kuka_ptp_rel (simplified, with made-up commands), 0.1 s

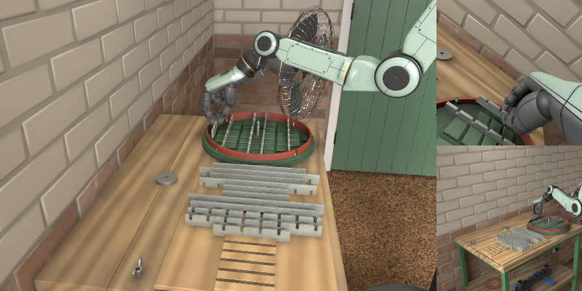R joints 41 18 84 17 -63 -24, 602 -352 60, 8 -2 -100, 94 -32 8, 0, tips 19 48 147, 30 67 150, 8 67 149, -14 51 67. Torso joints 768. Base. Camera 776 733 514, -14 -88 -44, -99 16 -1

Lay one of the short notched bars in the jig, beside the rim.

PTP_REL {A1 0.00, A2 0.01, A3 -0.11, A4 0.01, A5 0.10, A6 -0.03}
